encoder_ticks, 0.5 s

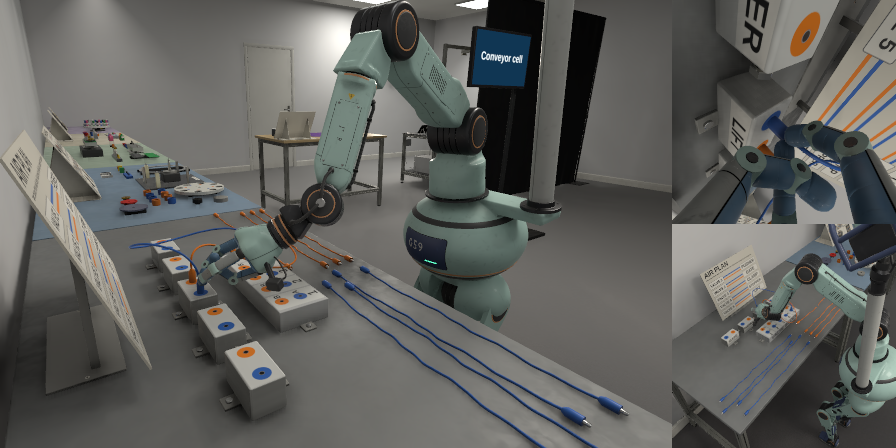R joints -14 46 103 -126 42 153, 652 32 74, 77 -35 -53, 50 -18 85, 16, tips 0 29 101, 7 6 143, -9 6 144. Torso joints 286. Base. Camera 827 715 390, -53 -79 -30, -83 55 1
1891,2572,3220,611,2528,3794,16,0,29,101,7,6,143,-9,6,144,286,0,0,2048

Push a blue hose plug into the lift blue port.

1893,2571,3217,617,2515,3785,21,0,28,102,-12,-4,128,13,-5,128,286,0,0,2048
